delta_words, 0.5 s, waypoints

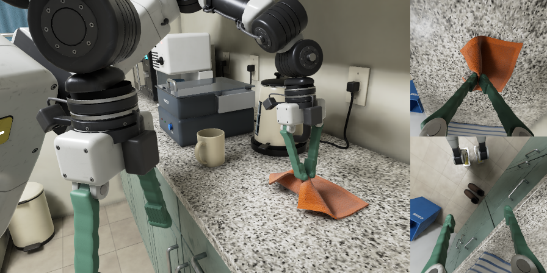R -100 244 278, 0 100 0, 35 0 94, 124. L 207 321 597, 7 99 -16, 91 0 42, 4. Camera 1289, -2 35 94, 100 5 0

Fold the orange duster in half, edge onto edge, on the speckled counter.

R right 0 L right 60 down 30 away 28 ccw 1 close 4
